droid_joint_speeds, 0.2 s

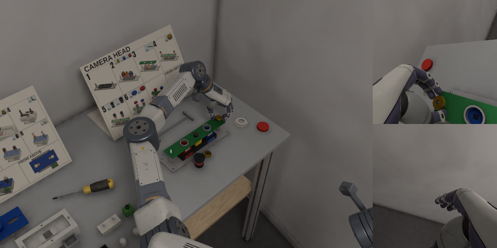R joints 117 13 -83 93 -100 95 -101, 520 43 274, 0 0 -100, 100 0 0, 96, tips 15 -12 123, 21 106 124, 4 106 125, -13 107 122, -28 104 102. L joints 34 90 -28 50 118 -77 -63, 411 740 80, 0 1 -100, -94 34 1, 25, tips 16 -26 125, 24 -66 125, 7 -66 125, -10 -43 56, -22 -42 51. Torso joints 606. Base. Camera -17 -206 1097, 21 67 -72, 95 -30 0

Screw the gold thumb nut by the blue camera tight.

[0.00, -0.02, -0.01, -0.03, 0.00, 0.00, -0.01, 0.00, 0.000, 0.000, 0.000, 0.000, 0.000, 0.000, 0.000, 0.000, 0.000, 0.000, 0.000, 0.000, 0.000, 0.000, 0.000, -0.02, 0.72, -0.99, 1.03, 0.25, 1.51, 1.75, 0.67, 0.000, 0.005, -0.002, 0.000, 0.000, 0.000, 0.000, -0.005, 0.000, 0.001, 0.006, 0.023, 0.001, 0.006, 0.013, -0.001, 0.000, 0.000, 0.00]
